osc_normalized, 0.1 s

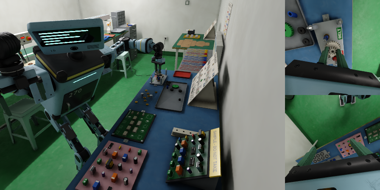R 378 -395 345, 0 0 -100, 0 100 0, 110. L 301 633 89, 0 0 -100, -99 11 0, 26. Base. Camera 1027 -575 682, -51 69 -51, 81 59 -2

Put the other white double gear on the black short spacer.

[0.000, 0.000, 0.000, 0.000, 0.000, 0.000, -1.00, 0.000, 0.000, -0.014, 0.000, 0.000, 0.000, 1.00, 0.000, 0.000, 0.000]
